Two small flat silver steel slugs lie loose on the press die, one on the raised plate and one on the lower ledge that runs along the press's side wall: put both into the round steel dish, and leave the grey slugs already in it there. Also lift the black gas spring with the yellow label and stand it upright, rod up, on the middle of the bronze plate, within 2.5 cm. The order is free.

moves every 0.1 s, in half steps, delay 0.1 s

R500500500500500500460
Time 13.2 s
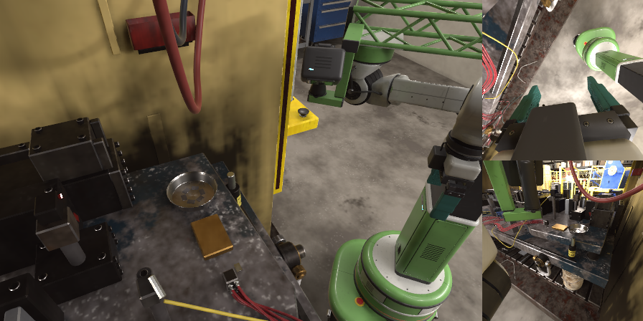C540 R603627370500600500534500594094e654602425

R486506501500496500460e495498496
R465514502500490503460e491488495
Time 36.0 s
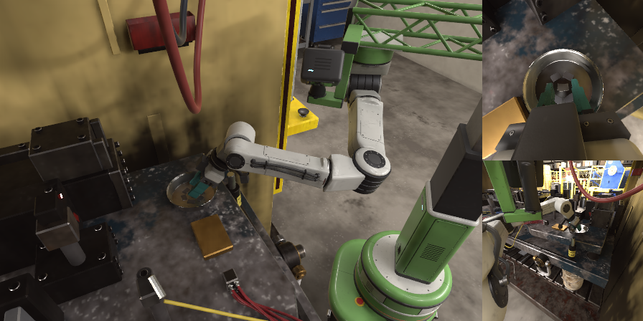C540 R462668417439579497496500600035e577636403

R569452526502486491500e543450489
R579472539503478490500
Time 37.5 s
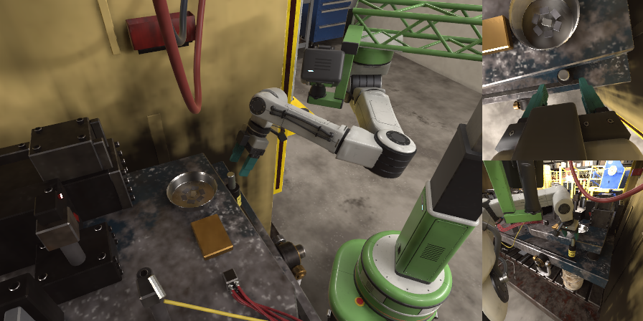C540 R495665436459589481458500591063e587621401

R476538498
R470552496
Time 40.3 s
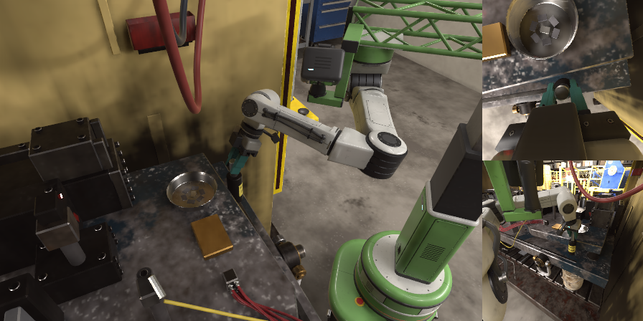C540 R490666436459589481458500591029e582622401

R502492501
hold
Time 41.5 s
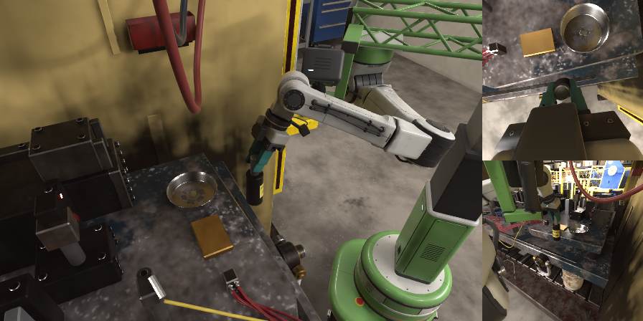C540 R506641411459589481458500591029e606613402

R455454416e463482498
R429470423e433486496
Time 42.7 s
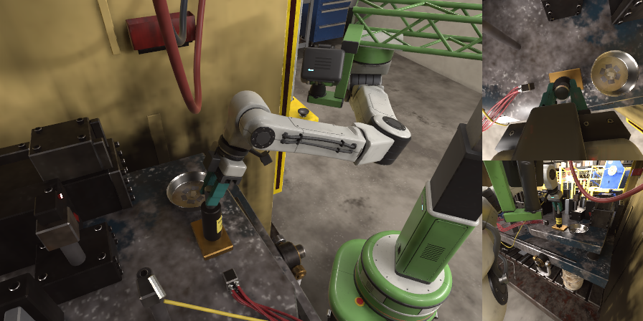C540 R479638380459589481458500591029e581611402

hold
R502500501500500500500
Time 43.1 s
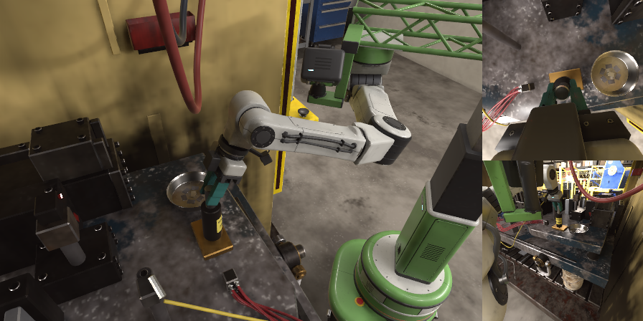C540 R479638380459589481458500591029e581611402

hold
hold
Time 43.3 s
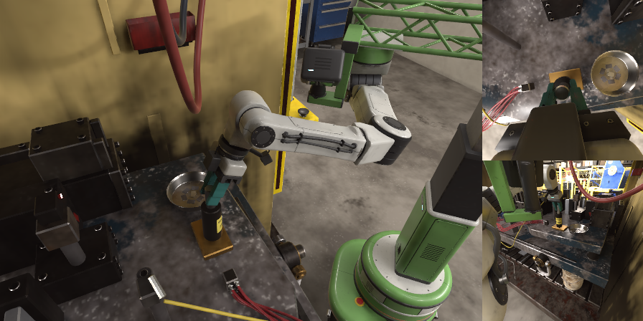C540 R479638380459589481458500591029e581611402

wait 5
R502494501500500500527
R502498501
hold
hold
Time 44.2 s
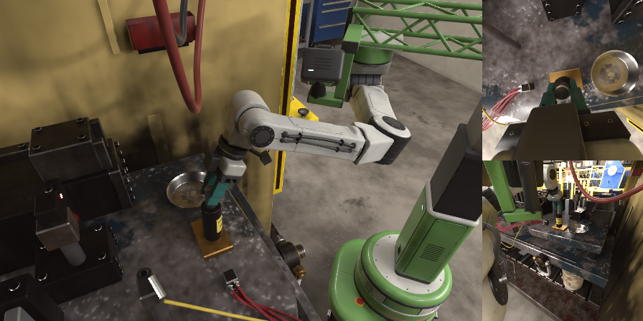C540 R479638380459589481458500591029e581611402

hold
hold
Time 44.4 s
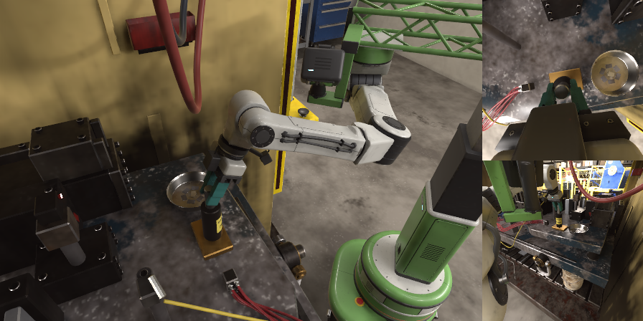C540 R479638380459589481458500591035e581611402

R500502500
hold
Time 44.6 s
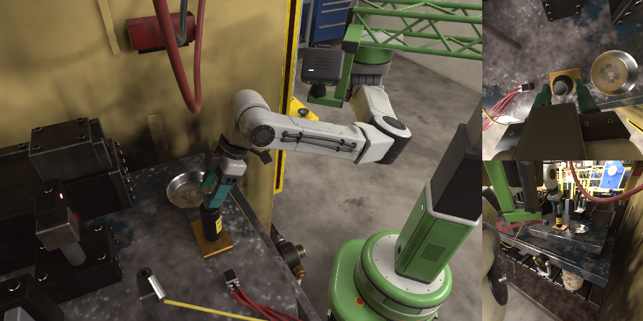C540 R479638380459589481458500591053e581611402

R500500500500500500538
R506488502
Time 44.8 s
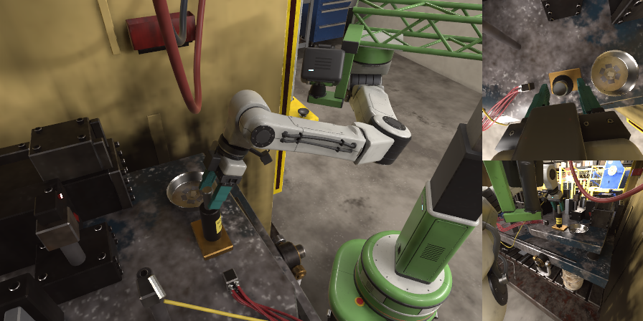C540 R479638380459589481458500591056e581611402

R516470508
R536452516
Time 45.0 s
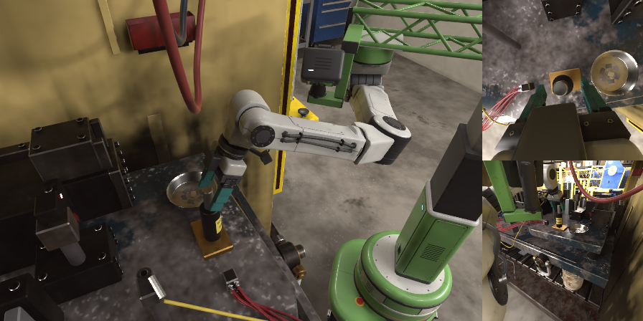C540 R479638380459589481458500591073e581611402

R555440527
R567444532e557472500
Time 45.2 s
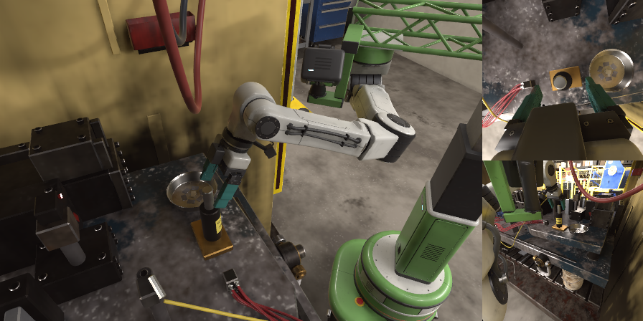C540 R483633382459589481458500591091e584609402

R567462532e561478501
R556478526
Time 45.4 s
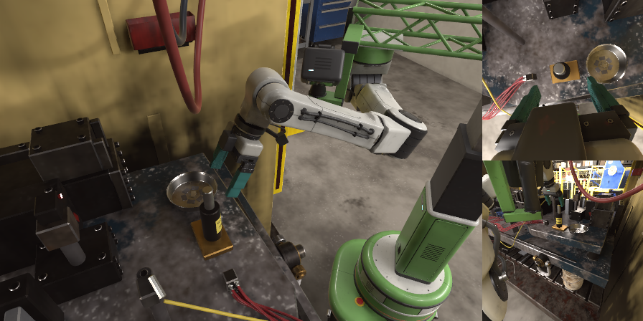C540 R489627385459589480458500591094e590606402

R542486519
R524492512
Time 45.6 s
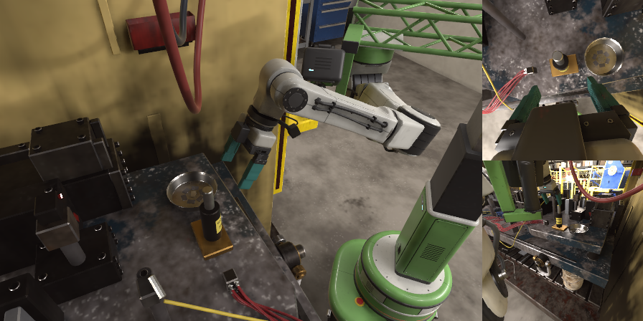C540 R496624388459589480458500591094e596605402

hold
hold
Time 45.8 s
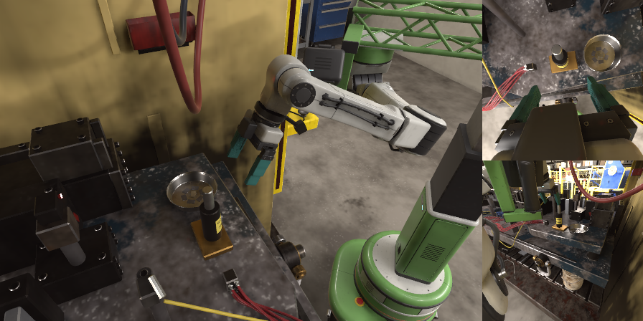C540 R499623389459589480458500591094e598605402

R500500500
hold
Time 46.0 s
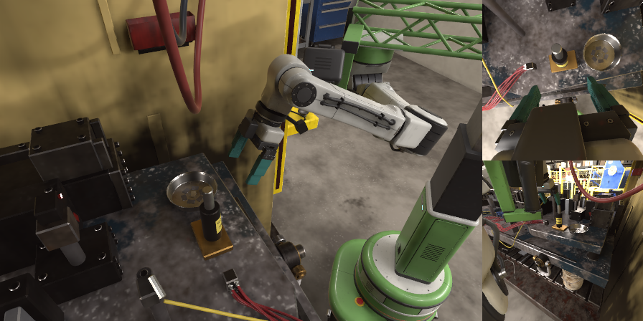C540 R499623389459589481458500591094e598605402

hold
hold
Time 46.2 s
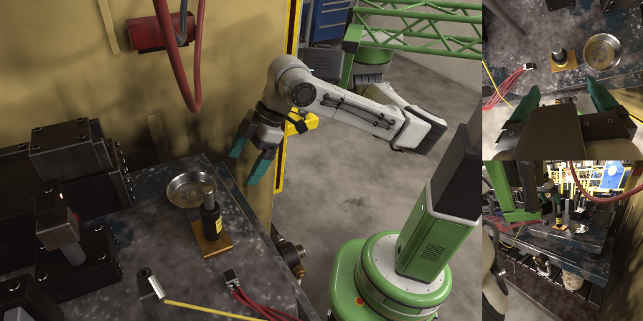C540 R499623389459589481458500591094e598605402

hold
hold
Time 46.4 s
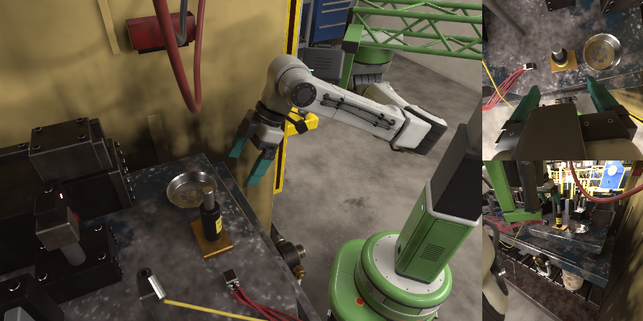C540 R499623389459589481458500591094e598605402

hold
hold
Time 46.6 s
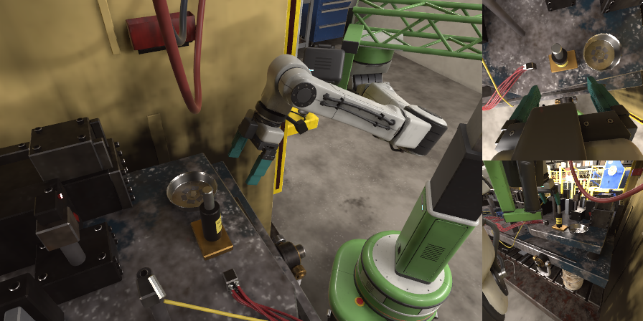C540 R499623389459589481458500591094e598605402

done
